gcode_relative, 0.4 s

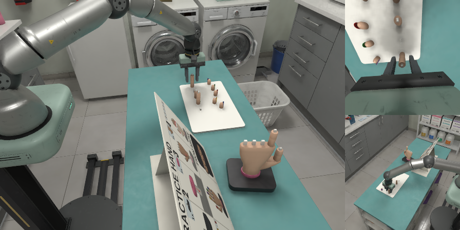R 625 355 52, 0 0 -100, -100 0 0, 36. Base. Camera 451 -583 623, 6 77 -64, 99 -12 -5

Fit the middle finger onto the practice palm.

G91 G1 X0.2 Y0.0 Z3.0 A0.0 B0.0 C0.0 S0.3
